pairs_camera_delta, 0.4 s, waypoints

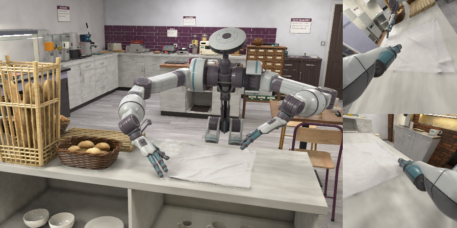R -72 261 1646, 35 87 36, 36 23 -90, 35, tips 73 128 92, 38 177 119, 6 190 126. L 465 172 1661, -1 96 28, 97 -6 24, 35, tips 73 -128 92, 38 -177 120, 6 -190 126. Camera 1599, 1 -96 -27

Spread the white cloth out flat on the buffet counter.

R: position x=+0 y=+3 z=+2 rotation rx=+1.4 ry=+0.0 rz=+0.3 grip=-3 thumb thumb_x=+0 thumb_y=+1 thumb_z=+0 index index_x=-1 index_y=-1 index_z=+0 middle middle_x=-3 middle_y=-5 middle_z=+5 | L: position x=-50 y=+5 z=-79 rotation rx=-0.5 ry=-3.1 rz=-1.0 grip=-1 thumb thumb_x=+0 thumb_y=+0 thumb_z=+0 index index_x=+0 index_y=+0 index_z=+0 middle middle_x=+0 middle_y=+0 middle_z=+0
